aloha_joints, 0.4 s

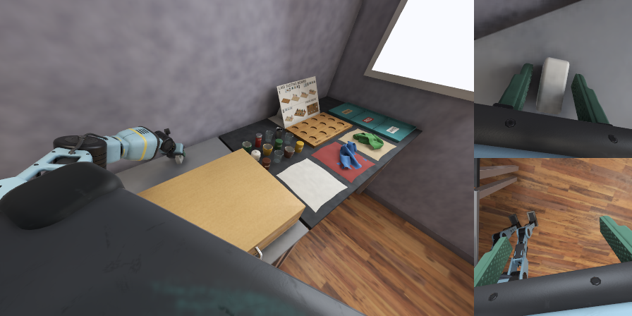R joints -14 127 26 94 124 -87 19, 409 -434 1238, 0 0 -100, 0 -100 0, 110. L joints 73 59 -95 54 77 -32 32, 547 626 848, 48 22 -85, 42 -91 0, 49. Torso joints 517. Base. Head 26 43. Camera 87 36 1447, 66 32 -68, 43 -90 0
[1.267, 1.027, -1.663, 0.936, 1.340, -0.560, 0.562, 0.45, -0.253, 2.222, 0.455, 1.637, 2.166, -1.519, 0.323, 1.00, 0.517, 0.000, 0.000, 0.000, 0.449, 0.751]

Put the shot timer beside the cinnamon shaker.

[1.267, 1.030, -1.663, 0.942, 1.336, -0.559, 0.567, 0.30, -0.253, 2.222, 0.455, 1.637, 2.166, -1.519, 0.324, 1.00, 0.517, 0.000, 0.000, 0.000, 0.448, 0.752]
